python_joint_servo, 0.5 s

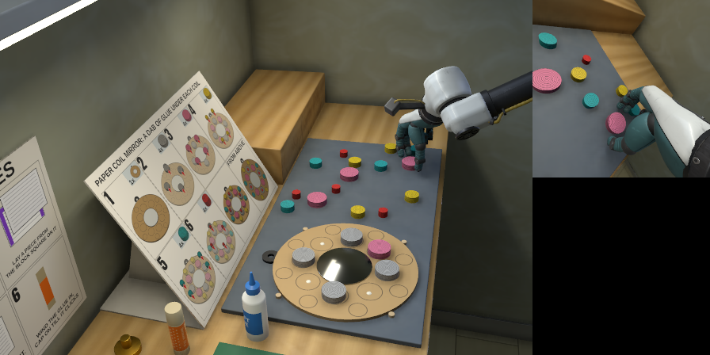R joints -27 56 89 17 -58 93, 275 -627 31, -1 4 -100, 28 -96 -4, 54, tips 15 12 124, 24 81 126, 6 81 125, -10 40 66, -21 39 60. Torso joints 435. Base. Camera 465 486 684, 10 -84 -53, -99 -8 -7
arm.servo_j([-0.465, 0.985, 1.553, 0.292, -1.017, 1.631])
arm.gripper.move(0.054)
arm.move_thumb(0.015, 0.012, 0.124)
arm.move_index(0.024, 0.081, 0.126)
arm.move_middle(0.006, 0.081, 0.125)
arm.move_ring(-0.010, 0.040, 0.066)
arm.move_little(-0.021, 0.039, 0.060)
torso.move(0.435)
base.move(0.000, 0.000, 0.000)

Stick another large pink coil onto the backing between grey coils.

arm.servo_j([-0.441, 0.956, 1.528, 0.274, -1.011, 1.607])
arm.gripper.move(0.048)
arm.move_thumb(0.015, 0.017, 0.124)
arm.move_index(0.024, 0.076, 0.126)
arm.move_middle(0.006, 0.076, 0.125)
